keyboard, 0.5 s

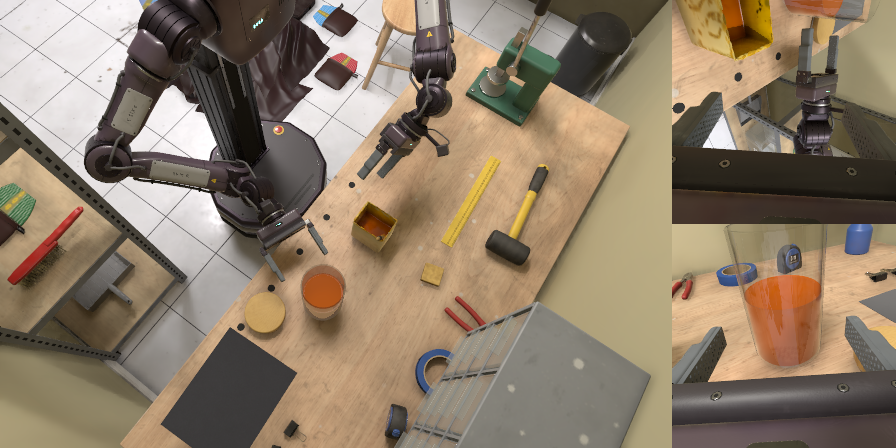R -43 1066 304, 55 17 -82, -83 1 -56, 110. L 121 960 495, -58 63 -51, -47 -77 -42, 110. Camera 1157, 3 93 36, 100 -3 0

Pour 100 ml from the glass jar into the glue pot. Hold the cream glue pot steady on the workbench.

L> d26 f36 s12 k28 e18 l19
